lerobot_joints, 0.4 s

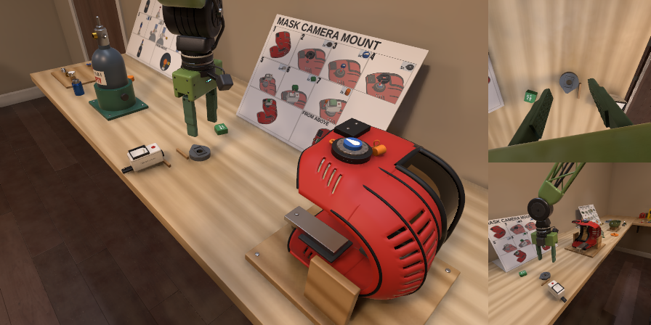R joints -8 50 90 0 39 105, 939 125 93, 0 0 -100, -99 11 0, 64. Torso joints 655. Camera 382 -217 462, 74 32 -59, 40 -92 1
{"j1.pos": -8.1, "j2.pos": 50.2, "j3.pos": 90.4, "j4.pos": 0.0, "j5.pos": 39.2, "j6.pos": 104.6, "grip.pos": 62, "t1.pos": 655.0}

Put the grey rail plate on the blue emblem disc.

{"j1.pos": -9.2, "j2.pos": 53.4, "j3.pos": 89.3, "j4.pos": 0.0, "j5.pos": 36.8, "j6.pos": 102.1, "grip.pos": 62, "t1.pos": 655.1}
